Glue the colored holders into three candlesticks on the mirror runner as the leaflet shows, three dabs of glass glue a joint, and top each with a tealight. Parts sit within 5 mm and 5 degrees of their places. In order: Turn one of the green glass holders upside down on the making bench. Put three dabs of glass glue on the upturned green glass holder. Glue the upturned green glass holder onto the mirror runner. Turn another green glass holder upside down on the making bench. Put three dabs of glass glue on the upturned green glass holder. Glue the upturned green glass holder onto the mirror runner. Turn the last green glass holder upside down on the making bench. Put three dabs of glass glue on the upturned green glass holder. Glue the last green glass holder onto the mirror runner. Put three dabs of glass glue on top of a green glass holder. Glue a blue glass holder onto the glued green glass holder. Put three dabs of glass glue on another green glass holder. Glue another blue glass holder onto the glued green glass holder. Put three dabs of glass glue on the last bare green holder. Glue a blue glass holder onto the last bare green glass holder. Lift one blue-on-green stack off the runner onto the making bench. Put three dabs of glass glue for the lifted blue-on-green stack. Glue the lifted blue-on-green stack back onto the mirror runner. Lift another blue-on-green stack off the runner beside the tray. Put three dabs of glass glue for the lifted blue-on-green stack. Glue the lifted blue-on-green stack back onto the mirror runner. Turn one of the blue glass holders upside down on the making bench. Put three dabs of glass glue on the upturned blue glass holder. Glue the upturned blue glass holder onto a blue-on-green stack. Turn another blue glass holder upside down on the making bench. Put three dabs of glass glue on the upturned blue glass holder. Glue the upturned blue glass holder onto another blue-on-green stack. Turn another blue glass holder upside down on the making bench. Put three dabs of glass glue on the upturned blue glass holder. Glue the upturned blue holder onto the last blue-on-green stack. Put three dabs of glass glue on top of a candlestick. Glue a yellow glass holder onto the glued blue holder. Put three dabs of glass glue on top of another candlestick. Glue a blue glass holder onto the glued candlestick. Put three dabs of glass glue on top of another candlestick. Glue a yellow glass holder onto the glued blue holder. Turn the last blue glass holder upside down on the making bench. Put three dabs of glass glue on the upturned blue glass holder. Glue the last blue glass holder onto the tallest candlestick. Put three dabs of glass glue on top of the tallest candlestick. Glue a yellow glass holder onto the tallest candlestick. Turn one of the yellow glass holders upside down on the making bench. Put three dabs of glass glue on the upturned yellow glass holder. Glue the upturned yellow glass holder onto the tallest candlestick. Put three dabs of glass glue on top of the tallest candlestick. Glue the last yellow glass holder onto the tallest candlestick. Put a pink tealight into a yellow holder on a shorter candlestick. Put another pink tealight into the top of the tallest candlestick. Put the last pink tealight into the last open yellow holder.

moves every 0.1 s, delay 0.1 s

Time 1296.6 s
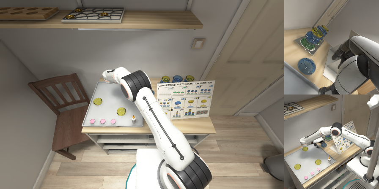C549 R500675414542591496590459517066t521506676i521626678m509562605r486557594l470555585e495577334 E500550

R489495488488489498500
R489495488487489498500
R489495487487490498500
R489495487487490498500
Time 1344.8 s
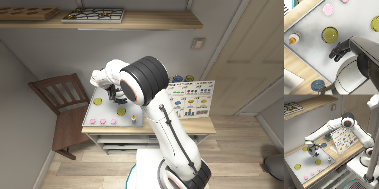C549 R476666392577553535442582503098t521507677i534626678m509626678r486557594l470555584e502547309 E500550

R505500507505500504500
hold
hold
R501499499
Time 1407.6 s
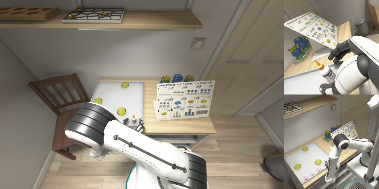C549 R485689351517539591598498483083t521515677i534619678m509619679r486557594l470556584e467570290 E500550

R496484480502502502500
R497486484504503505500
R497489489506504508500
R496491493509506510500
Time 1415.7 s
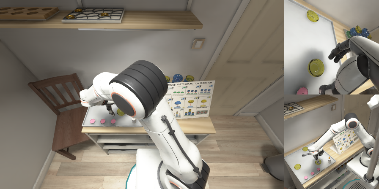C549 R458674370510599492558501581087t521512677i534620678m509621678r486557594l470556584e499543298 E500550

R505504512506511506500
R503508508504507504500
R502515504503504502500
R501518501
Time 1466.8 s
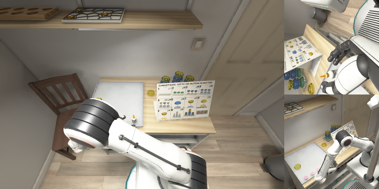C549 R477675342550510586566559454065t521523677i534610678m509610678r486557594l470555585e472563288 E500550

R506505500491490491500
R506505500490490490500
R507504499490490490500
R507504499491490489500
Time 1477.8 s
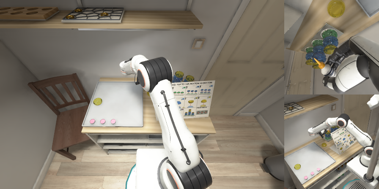C549 R540644433599496514497588547028t522538677i534586679m509589678r486560584l469557576e512561332 E500550

R529492513514508506500
R530493514514507506500
R534492513515507506500
R536491512515507506500
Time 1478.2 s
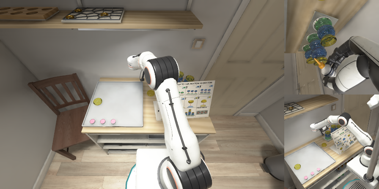C549 R552641438600504500497576565028t522538677i534586679m509589678r486560584l469557576e518561334 E500550

R539491511515506507500
R541490510515505506500
R545488509516504506500
R548487508516504507500
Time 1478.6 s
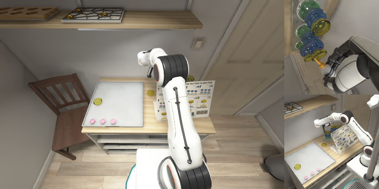C549 R569638443599514492498559580028t522538677i534586679m509589678r486560584l469557576e526559334 E500550

R549487507516503507500
R548490506515502507500
R540495504513501506500
R532500502510501504500
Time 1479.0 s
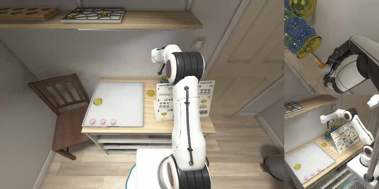C549 R589634447596527491498538592028t522538677i534586679m509589678r486560584l469557576e536555331 E500550

R519506500506500502500
R509512499503499501500
R502516498
R499515498
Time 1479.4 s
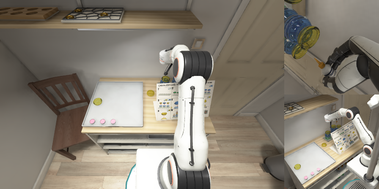C549 R599638448594532492498529596028t522538677i534586679m509589678r486560584l469557576e540554331 E500550

R498512498
R497509498
R498505498
R499502498
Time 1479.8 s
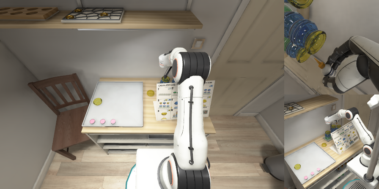C549 R598643448594532493497528596028t522538677i534586679m509589678r486560584l469557576e540556333 E500550

hold
hold
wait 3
R499498498
hold
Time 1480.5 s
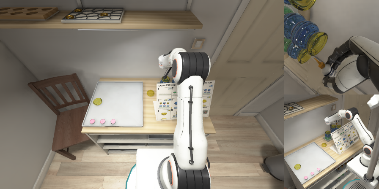C549 R598644447594532493497528596028t522538677i534586679m509589678r486560584l469557576e540556333 E500550

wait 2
Rt502509498
Rt502513498i499492498m500496499r499500499l500501499
Rt502515497i499491497m499495498r499501497l500501498
Rl500501497
Rr500501497
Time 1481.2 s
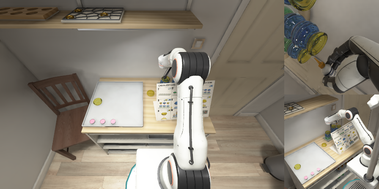C549 R597644447594532493497528596027t522539677i534587679m509588678r485560583l469558575e540556333 E500550

Rr500501498l501501498
hold
hold
R500500499
R499502500
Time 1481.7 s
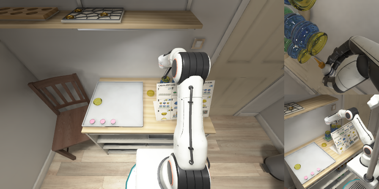C549 R597644447594532493497528596027t522539677i534586678m508588678r486561580l469559572e540556333 E500550

R498503500
R497502499
R498501498
R499500498
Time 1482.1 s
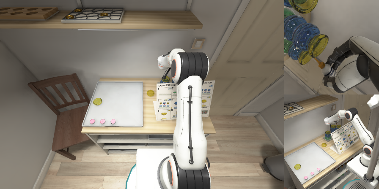C549 R596645447594532493497529596027t522539677i534586678m508588678r486561580l469559572e539556333 E500550

hold
R500499499
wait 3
R501497499t501512497m500497499
R502495500t500510498i499493498
R501493502t500509498m500498500
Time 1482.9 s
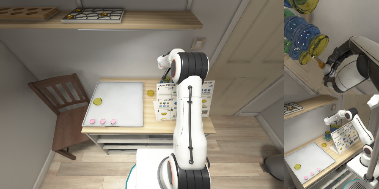C549 R596645447594532493497529596027t522539677i534586678m508588678r486561580l469559572e539556333 E500550

R500493503t501508498
R496495506i499494498l500500501
R492499509t501507499m500498499r500500501l500499501
R490501512501500500500l501499502
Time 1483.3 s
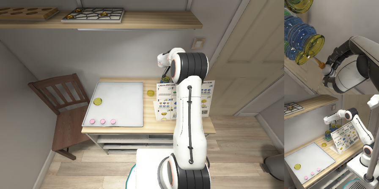C549 R595643450594532493497528596027t521538677i534586678m508589678r486561580l469559573e539557334 E500550

R490502511i499495499r500499502
R490500511
R489500511r500499501l501500501
R489499512r500500501
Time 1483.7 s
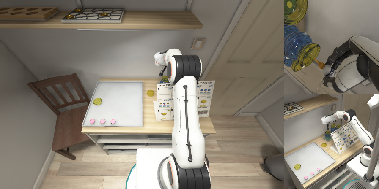C549 R591644455594532493498528596028t521538677i534586679m509589678r486560582l469558574e537561337 E500550

R491500511
R493500509r500500501l500499501
R495500506t502507499
hold
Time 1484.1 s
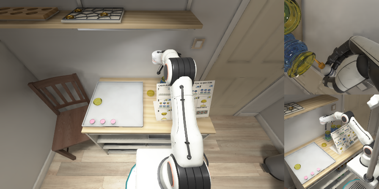C549 R587645460594532493498528596028t521538677i534586679m509589678r486560583l469558575e535566340 E500550

Rm500499500
hold
hold
R500500499t501511498i498493498m500497499
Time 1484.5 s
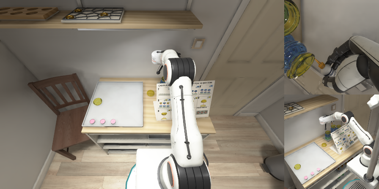C549 R587644461594532493497528596028t522538677i535586679m509589678r486560584l469557576e535566341 E500550

Rt501515496i498491497m500495498r500500499l501501499
R500499499r500501497l501501498
hold
Rt502514497r499501497l500501498
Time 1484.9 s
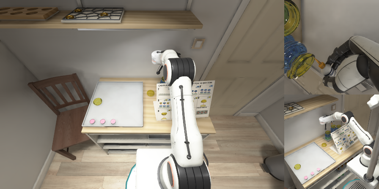C549 R587645461594532493497528596027t522539677i534586679m509589678r486560582l470558574e535566341 E500550

hold
hold
R500500499
R500501498
R499502498
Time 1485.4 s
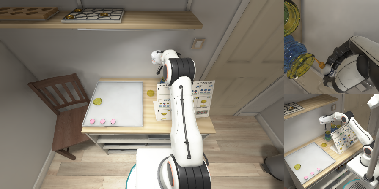C549 R586645461594532493497528596027t522539677i534586679m509589678r485561580l469559573e535566341 E500550

R498501498
R498501498
hold
hold
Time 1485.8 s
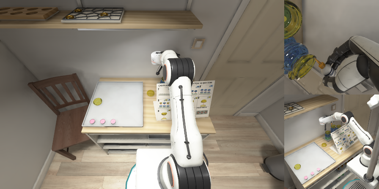C549 R586646460594532493497528596027t522539677i534586679m509589678r485561580l469559573e534566341 E500550

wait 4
R500500498
hold
R500500499
hold
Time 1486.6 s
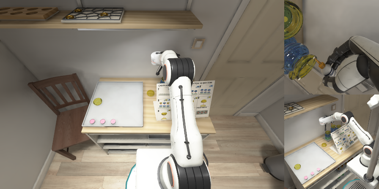C549 R586646460594532493497528596027t522539677i534586679m509589678r485561580l469559573e534566341 E500550

hold
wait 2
R501496499t502512498i498492498m500496499r500501499
R502494499t502510498i498493498m500497499
R506493501t502509498
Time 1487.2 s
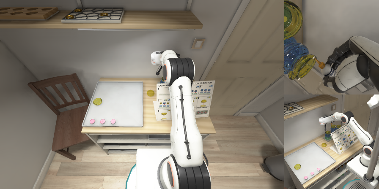C549 R586646460594532493497528596027t522539677i534586679m509589678r485561580l469559573e534566341 E500550

R509494503t502508498i499493498m500498499
R513498505500501501500t501508498r500500501
R515501505i499494498r500499501l501500501
R513501505t501507498r500499502
